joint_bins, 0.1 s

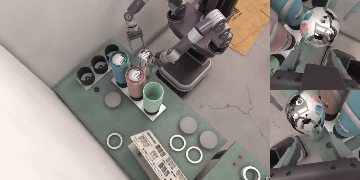R joints 16 24 -7 116 -134 -53 -115, 461 -173 265, 21 54 -81, 93 -37 0, 78. L joints -14 25 -5 107 40 45 -89, 466 -19 273, 12 -49 -86, -97 -23 0, 72. Torso joints 525. Base. Camera 996 411 1574, -22 -27 -94, -71 70 -4

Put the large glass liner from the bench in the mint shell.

123 131 126 122 120 124 132 197 127 129 128 127 126 128 130 195 128 128 128 128
